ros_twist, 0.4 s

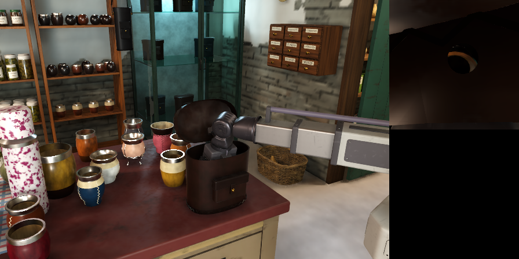R 624 200 118, 25 -7 -97, -26 -97 0, 94. Base. Camera -53 896 616, 70 -62 -34, -66 -75 0

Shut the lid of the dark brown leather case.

twist: {linear: {x: 0.000, y: 0.000, z: 0.034}, angular: {x: 0.00, y: 0.00, z: 0.00}}
gripper: {position: 0.094}
cmd_vel: {linear: {x: 0.000, y: 0.000}, angular: {z: 0.000}}
